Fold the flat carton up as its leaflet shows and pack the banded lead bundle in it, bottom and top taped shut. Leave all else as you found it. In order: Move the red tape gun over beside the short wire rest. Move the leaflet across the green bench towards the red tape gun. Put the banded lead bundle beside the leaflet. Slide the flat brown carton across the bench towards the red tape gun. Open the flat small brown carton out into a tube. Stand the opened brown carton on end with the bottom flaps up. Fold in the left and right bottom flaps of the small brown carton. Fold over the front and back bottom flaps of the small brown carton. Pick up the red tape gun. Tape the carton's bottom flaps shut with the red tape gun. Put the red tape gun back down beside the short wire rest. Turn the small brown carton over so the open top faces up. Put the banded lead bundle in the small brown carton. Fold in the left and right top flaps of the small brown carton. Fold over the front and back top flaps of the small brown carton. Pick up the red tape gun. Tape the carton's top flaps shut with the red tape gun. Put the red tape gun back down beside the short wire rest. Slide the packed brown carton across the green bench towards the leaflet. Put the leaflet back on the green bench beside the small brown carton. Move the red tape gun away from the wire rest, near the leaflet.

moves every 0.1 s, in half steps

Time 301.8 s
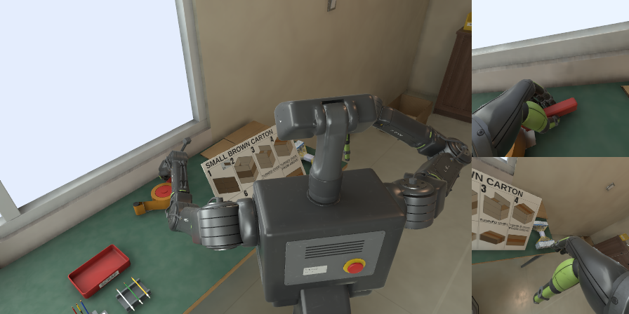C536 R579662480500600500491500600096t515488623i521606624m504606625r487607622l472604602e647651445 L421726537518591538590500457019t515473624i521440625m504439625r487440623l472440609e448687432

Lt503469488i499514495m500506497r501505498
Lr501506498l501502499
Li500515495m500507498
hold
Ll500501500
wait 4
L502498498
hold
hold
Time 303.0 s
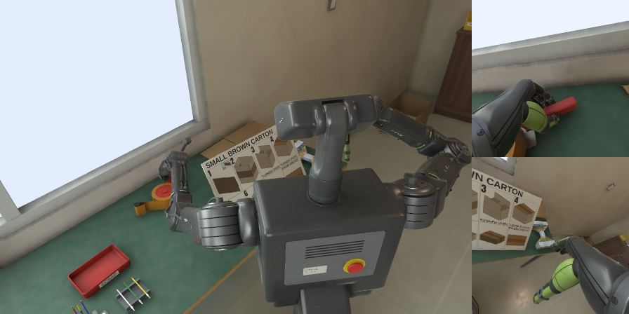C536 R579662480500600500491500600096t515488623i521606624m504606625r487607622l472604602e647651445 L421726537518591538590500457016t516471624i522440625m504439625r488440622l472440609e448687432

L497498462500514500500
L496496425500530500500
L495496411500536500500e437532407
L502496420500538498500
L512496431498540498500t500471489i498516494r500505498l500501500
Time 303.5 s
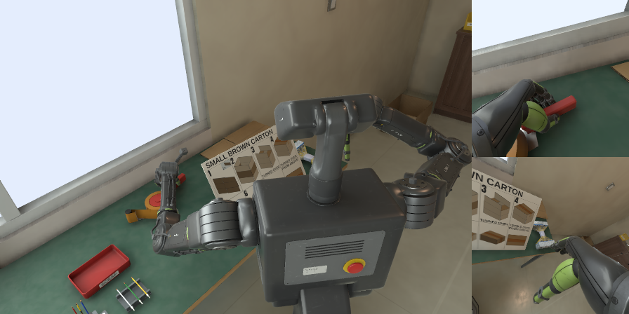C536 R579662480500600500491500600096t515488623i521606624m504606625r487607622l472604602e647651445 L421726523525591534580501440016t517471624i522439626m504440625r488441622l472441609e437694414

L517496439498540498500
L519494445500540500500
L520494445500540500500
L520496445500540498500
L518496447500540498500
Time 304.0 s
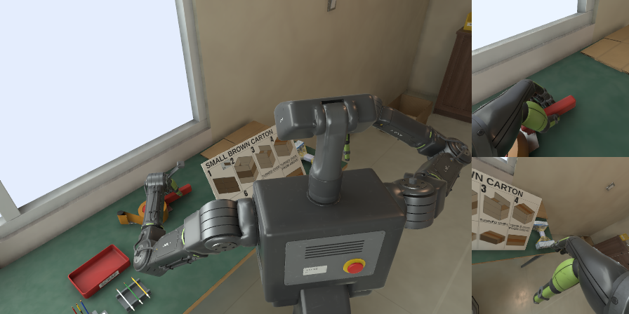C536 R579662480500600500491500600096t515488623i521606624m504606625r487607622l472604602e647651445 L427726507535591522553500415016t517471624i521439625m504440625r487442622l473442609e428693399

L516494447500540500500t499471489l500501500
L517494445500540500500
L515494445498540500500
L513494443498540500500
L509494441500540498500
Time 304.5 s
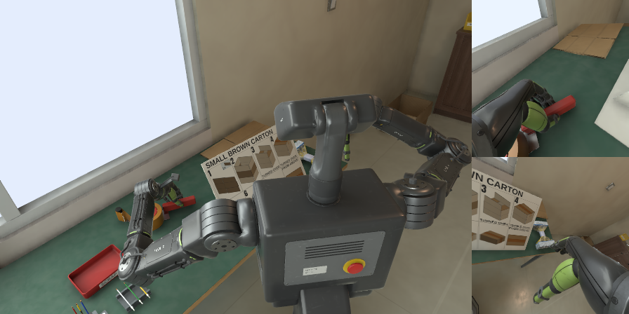C536 R579662480500600500491500600096t515488623i521606624m504606625r487607622l472604602e647651445 L432726491541591507516500401016t517471624i521439625m504440625r487442622l473443609e422689389

L505494438500540498500
L503496438500540500500t498471488l500501500
L503494440500538500500
L503494440498540500500
L501496440498540500500
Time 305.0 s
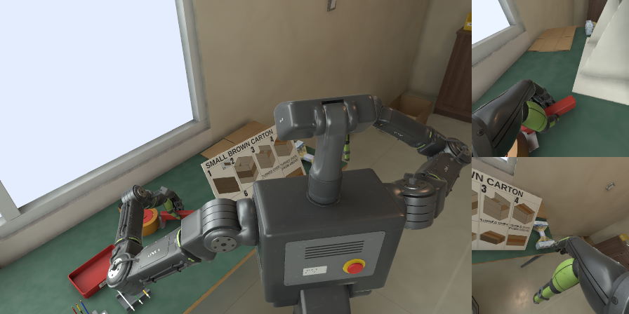C536 R579662480500600500491500600096t515488623i521606624m504606625r487607622l472604602e647651445 L433725474541591492480500402016t516471624i521439625m504440625r487442622l473444609e418685381

L499496440498540500500
L497496440500538500500
L498496446500534500500
L498498456498528500500
L500498474498516500500
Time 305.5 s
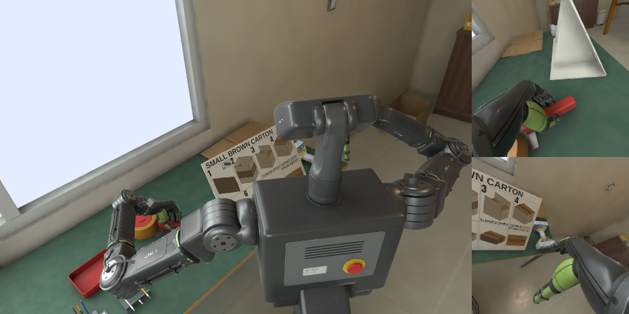C536 R579662480500600500491500600096t515488623i521606624m504606625r487607622l472604602e647651445 L432725460537591479450500414016t516471624i521439625m504440625r487442622l473444609e416682378

L501498490
hold
Lt498471489r501505498
L500496496500504502500
L500496480500516502500
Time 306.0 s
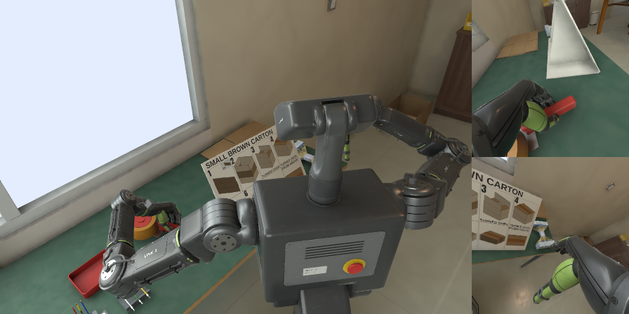C536 R579662480500600500491500600096t515488623i521606624m504606625r487607622l472604602e647651445 L432726458535591477445500416016t516471624i521439625m504440625r487442622l473444609e416682378

L497496460500528500500
L496496448498534500500
L499494442498536500500
L503494436500536500500
L506496428500536500500
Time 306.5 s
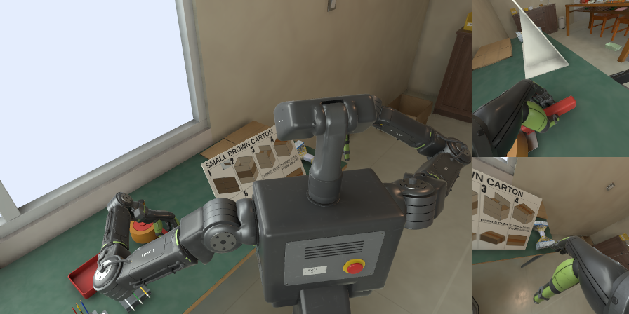C536 R579662480500600500491500600096t515488623i521606624m504606625r487607622l472604602e647651445 L431725442526591467422500437016t516471624i521439625m504440625r488442622l472444609e414679374

L512496421500530500500
L519498417500524500500
L525498416498518500500
L529498420498512500500
L538500423
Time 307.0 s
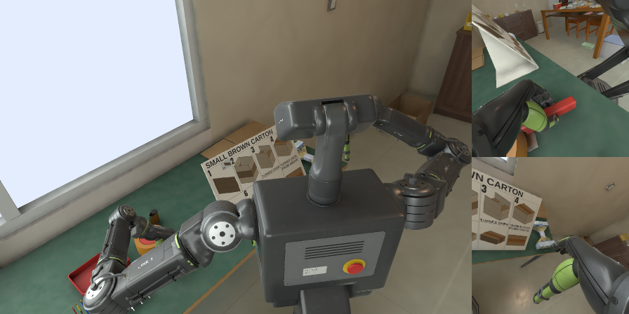C536 R579662480500600500491500600096t515488623i521606624m504606625r487607622l472604602e647651445 L437726421520591463412500452016t515471624i521440625m504440625r488442622l472443609e415676359

L548498430500498500500
L558498434498490500500
L561498443498486500500
L552496456500484500500
L541498469500486500500t498471488m501505498
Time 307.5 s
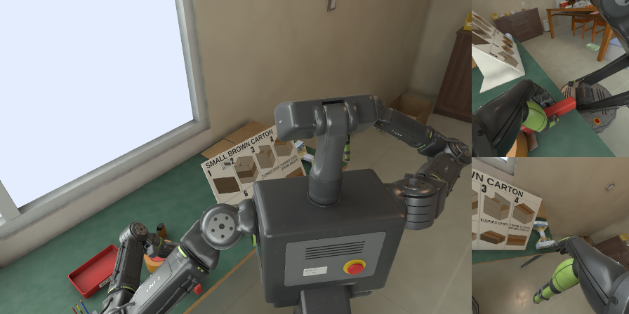C536 R579662480500600500491500600096t515488623i521606624m504606625r487607622l472604602e647651445 L451725406524591465418500443016t515471624i521440625m504440625r488442622l472443609e426679340

L523498486498492500500
hold
hold
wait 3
L500498502
L500500502
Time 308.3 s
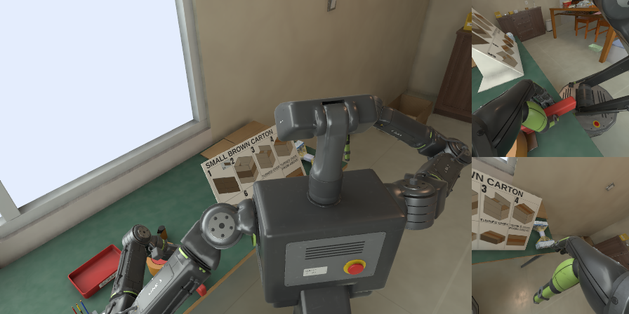C536 R579662480500600500491500600096t515488623i521606624m504606625r487607622l472604602e647651445 L453726405525590465419500442016t515471624i521440625m504440625r488442622l472443609e428679337

L500500502
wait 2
Lt498485495i500508497m500502499r500503499
Lt499500500i500501500m500501500r500501500l500500501
Lt500502500i500498500m500498500r500498500l500498500
Lt500504500i500496500m500496500r500496500l500497500
L500500500t500508499i500489499m500492499r500487500l500484499
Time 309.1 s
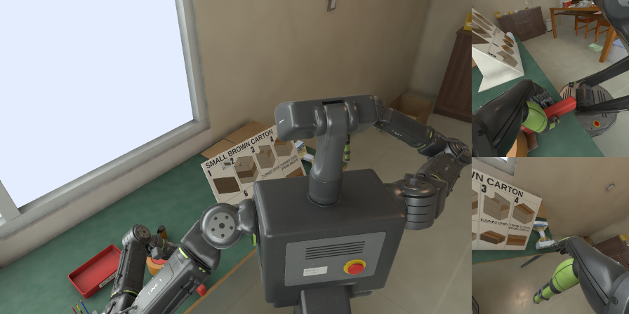C536 R579662480500600500491500600096t515488623i521606624m504606625r487607622l472604602e647651445 L453726405525590465419500442022t515474624i521437625m504438625r487440622l473442609e428680337

L500500500502500500500t500519499i500480500m500479500r500476500l499477500
Lt500514500i500482500l500481500
L502498500500500500500i500489500r500488499l501489500
Lt500501500l501494500
Ll500495500
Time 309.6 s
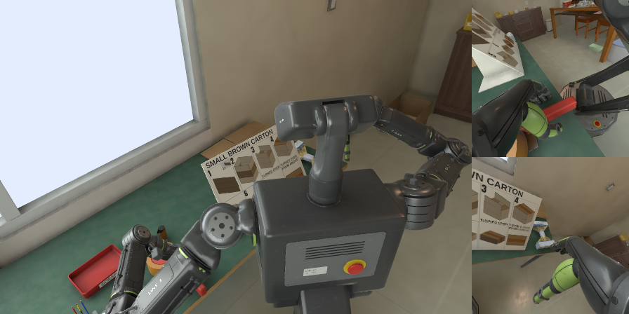C536 R579662480500600500491500600096t515488623i521606624m504606625r487607622l472604602e647651445 L453726405525591466419500442058t515490624i521417625m504417625r487417621l473415610e428680337

hold
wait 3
L502474500
L502432502
L491414515500492502500
L473426540498482506500e470478524
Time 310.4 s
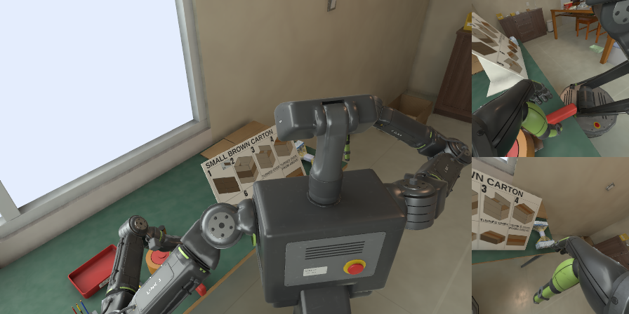C536 R579662480500600500491500600096t515488623i521606624m504606625r487607622l472604602e647651445 L452715407525591467420500440058t515489624i521417625m504417625r487417621l473414610e427677337

L457452563497472508500e463478537
L448478576497468510500
L443492582497464512500
L443494584499462512500
L447492582499462512500
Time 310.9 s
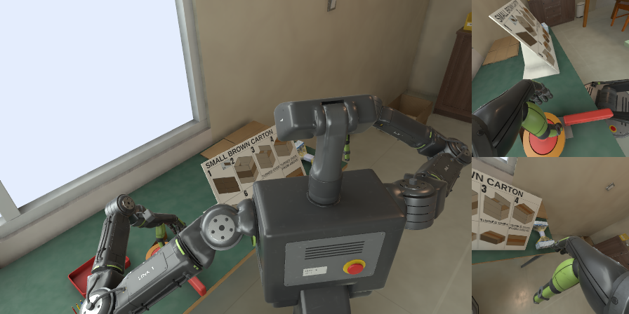C536 R579662480500600500491500600096t515488623i521606624m504606625r487607622l472604602e647651445 L438708427526592472442491419058t515489624i521417625m504417625r487417621l473414610e417672349

L451490582499462514500
L457488583499458516500
L463484583499456516500e470454544
L471480580499454514500
L480478577499454516500
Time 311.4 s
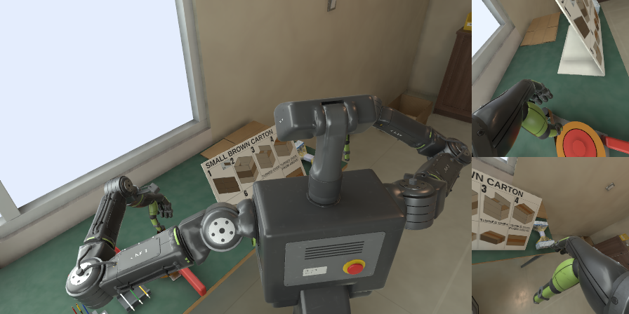C536 R579662480500600500491500600096t515488623i521606624m504606625r487607622l472604602e647651445 L427705447524595478475484405058t515489624i521417625m504417625r487417621l473414610e409661362

L488476573499454516500
L492474570499454516500
L494472568499454516500
L496470570499454516500
L497472566499456514500
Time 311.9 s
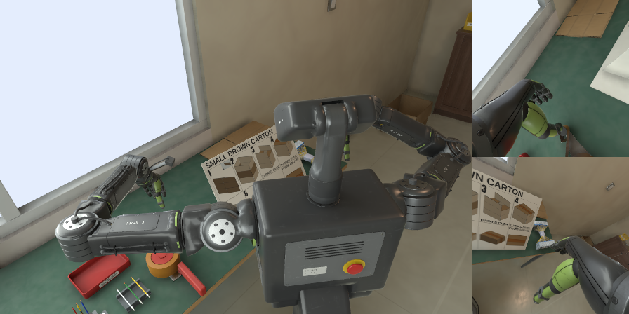C536 R579662480500600500491500600096t515488623i521606624m504606625r487607622l472604602e647651445 L423698469517597485524481405058t515489624i521417625m504417625r487417621l473414610e404638378

L495476556499462512500
L497482540501474510500
L501490516502488504500
hold
hold
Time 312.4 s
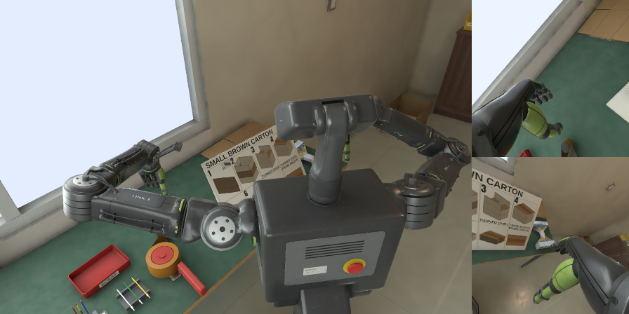C536 R579662480500600500491500600096t515488623i521606624m504606625r487607622l472604602e647651445 L422695478514598488543483412058t515489624i521417625m504417625r487417621l473414610e407624390

hold
hold
hold
L502496498
hold
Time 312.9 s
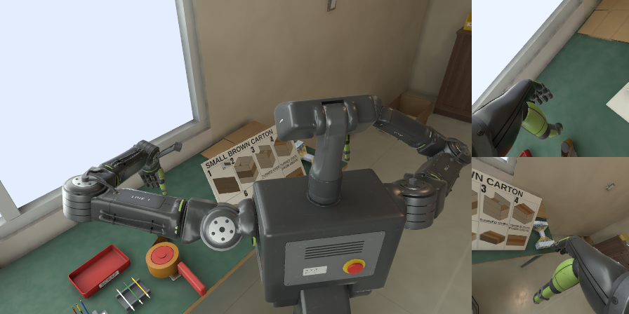C536 R579662480500600500491500600096t515488623i521606624m504606625r487607622l472604602e647651445 L422695478514598488543483411058t515489624i521417625m504417625r487417621l473414610e407624389

L502496496
hold
hold
L502496498
R502490498e500492500 L502488498e500494502
R502474498e500476500 L502474498e500480502
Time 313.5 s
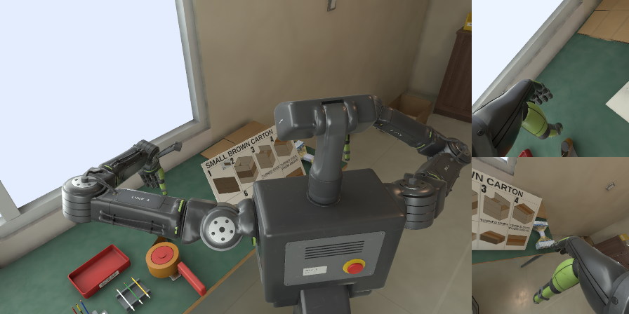C536 R579661480500600500491500600096t515488623i521606624m504606625r487607622l472604602e647651445 L422694478514598488543483411058t515489624i521417625m504417625r487417621l473414610e406624389

R502458498e498462502 L500458498e500466500
R502450498e498458504 L500450498e500460500
R502452498e498458502 L502450498e500460500
R502456498e500458500 L502454498e500458502
R502458498e500458500 L502456498e500456502
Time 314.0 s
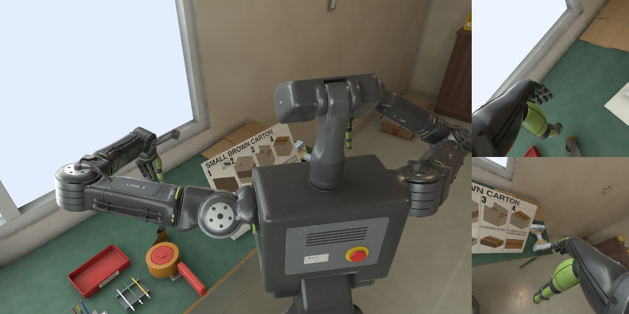C536 R579649480500600500491500600096t515488623i521606624m504606625r487607622l472604602e646640446 L422682478514598488543483411058t515489624i521417625m504417625r487417621l473414610e406614389

R502456496e500458500 L502456498e500456502
R502456496e500456500 L502454498e500456502
R500460498e502458498 L502460498e500456502
R502474498e502468496 L502474498e502462504
L500488498
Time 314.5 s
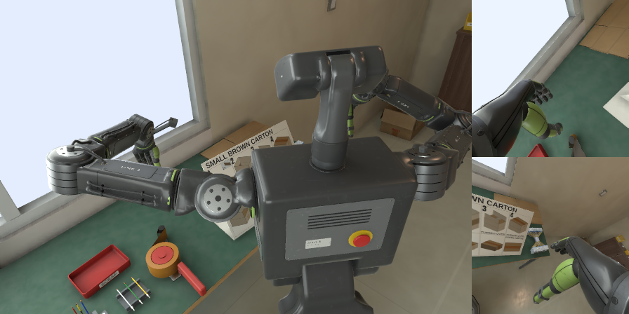C536 R579639480500600500491500600096t515488623i521606624m504606625r487607622l472604602e647629445 L422672478514598488543483411058t515489624i521417625m504417625r487417621l473414610e406603389

R502498496
L502496496
hold
hold
hold
